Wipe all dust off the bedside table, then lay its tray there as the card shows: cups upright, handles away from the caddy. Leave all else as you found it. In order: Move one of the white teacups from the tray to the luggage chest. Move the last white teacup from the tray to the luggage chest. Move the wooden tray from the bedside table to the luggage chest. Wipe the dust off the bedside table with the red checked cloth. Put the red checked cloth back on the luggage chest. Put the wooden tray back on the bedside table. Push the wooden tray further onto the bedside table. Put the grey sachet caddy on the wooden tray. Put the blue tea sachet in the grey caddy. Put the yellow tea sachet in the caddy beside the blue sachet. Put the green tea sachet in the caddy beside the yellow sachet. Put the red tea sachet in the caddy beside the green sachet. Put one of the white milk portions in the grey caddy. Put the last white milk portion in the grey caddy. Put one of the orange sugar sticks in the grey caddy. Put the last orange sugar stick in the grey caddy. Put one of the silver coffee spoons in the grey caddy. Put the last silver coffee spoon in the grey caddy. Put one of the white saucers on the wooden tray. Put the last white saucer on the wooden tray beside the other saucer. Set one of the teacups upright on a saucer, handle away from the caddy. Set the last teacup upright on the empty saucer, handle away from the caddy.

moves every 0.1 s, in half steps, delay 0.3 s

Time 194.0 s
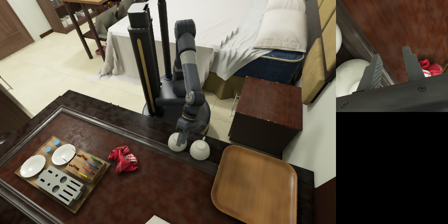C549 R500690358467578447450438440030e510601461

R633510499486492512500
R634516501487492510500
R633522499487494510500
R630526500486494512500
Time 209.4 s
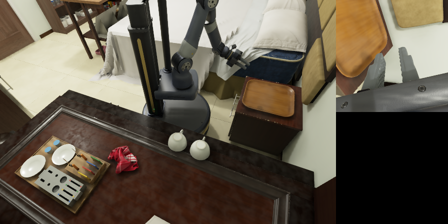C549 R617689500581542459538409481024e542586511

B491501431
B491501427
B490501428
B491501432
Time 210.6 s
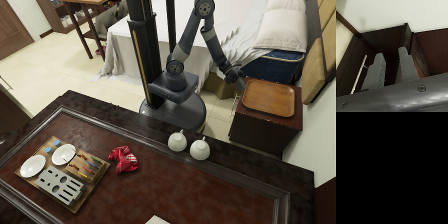C549 R596689445553542426525409466024e534586491

B494498452
B493497441
B492497432
B491496428
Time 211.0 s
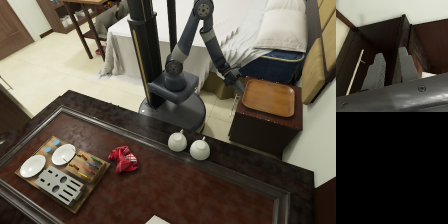C549 R589689437547542422522409464024e531586486

B491496428
B491497429
B492497435
B493497443
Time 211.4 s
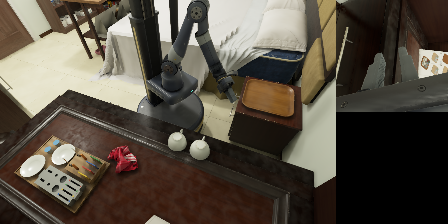C549 R573689420533542415515409461024e525586479

B495498455
B496499468
B498499484
B499499491
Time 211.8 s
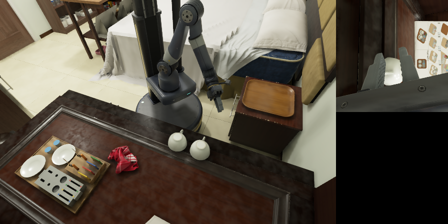C549 R552689405516542411507409459024e516586472

B499498485
B498497471
B497496458
B496495446
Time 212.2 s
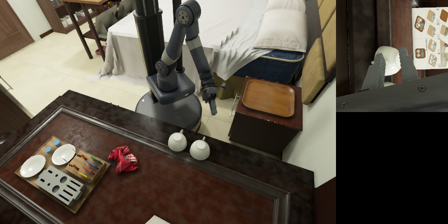C549 R544689401510542410505409458024e513586470

B495493436
B494493430
B494493427
B494493427
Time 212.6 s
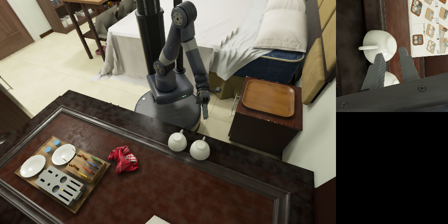C549 R529689394499542409500409458024e507586466

B495493431
B495494439
B496495449
B497496461
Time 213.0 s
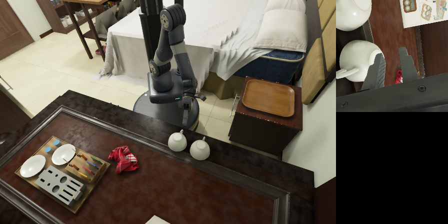C549 R500689385479542412491409459024e494586461

B498497475
B499499489
hold
hold
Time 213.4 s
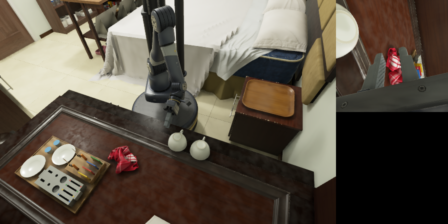C549 R478689384466542416484409461024e484586460

hold
R486494495502504497500
R470490487503508492500
R451484478507514488500
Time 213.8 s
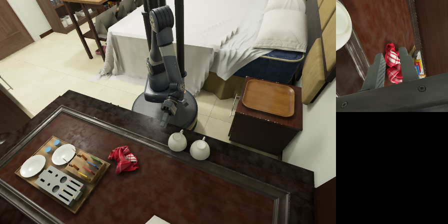C549 R475689384464542417484409461024e482586460

R434480471510518483500
R419476462510524477500
R410478457510528473500
R400478453512530471500
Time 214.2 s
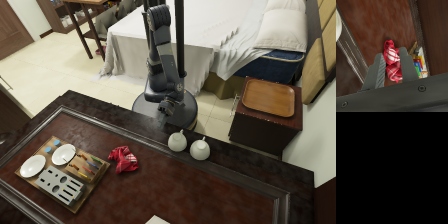C549 R470688381462546420477411460024e478584461

R400478453509528472540
R403482452507530470540
R402488454506530469540
R400494453504530468540
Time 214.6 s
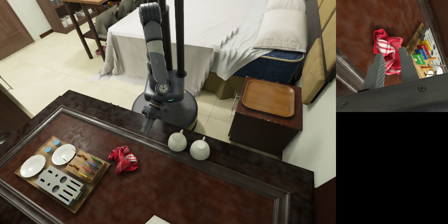C549 R450683371457561433453422460024e468582464

R400498453503530470540
R404502451501530468540
R406504449498530469540
R408508449496530469540
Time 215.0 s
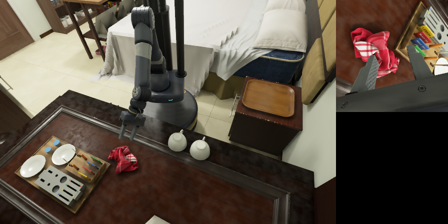C549 R429680360459573445428437470052e460584458

R408512449496530469500
R405514446493530470500
R401518446490530470500
R402522447489530472500
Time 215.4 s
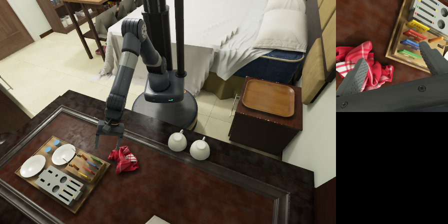C549 R408681349466582454411457488088e450592447

R401526446489530472500
R405530446486528475500
R413534450485526476500
R438544463488520483500
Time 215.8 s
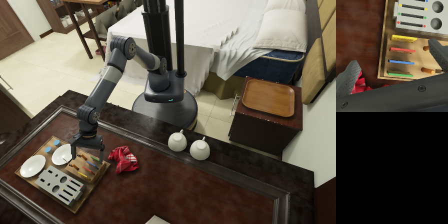C549 R385686335477587456403481514110e432611432

R463552480492512491500
R484546491495506496500
R496536495
R501518498
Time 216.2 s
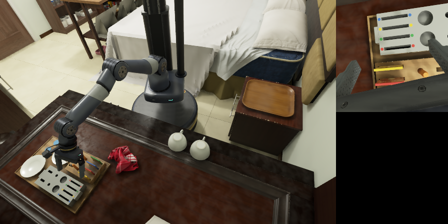C549 R369696326483586452405499532110e421629424

hold
hold
hold
hold
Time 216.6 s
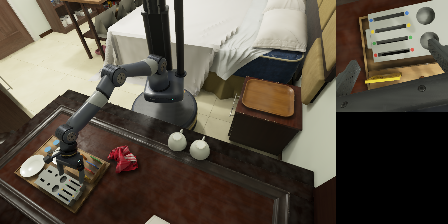C549 R367702325483586451406500533110e420632423

hold
R500496503
hold
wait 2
R498512493500502500500
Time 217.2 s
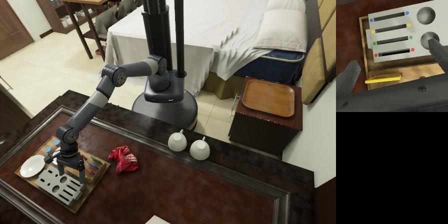C549 R367702325483586451406500533110e421631424

R492526487
R491538486
R491536488
R495534494500502500500
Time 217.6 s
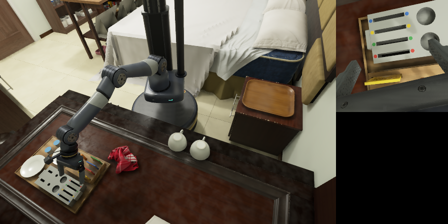C549 R367704324482586452406500534110e420633423

R498528499
R500516500
R499506502500500500460
R499500502500500500460
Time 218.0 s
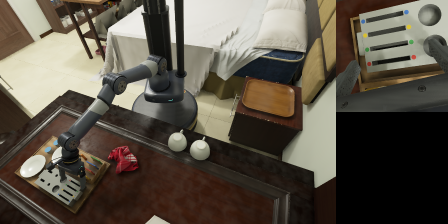C549 R365712322482586452406500535110e419641420

R502498501500500500460
R502498501500500500460
R502498501499498502490
R500498500497498500490
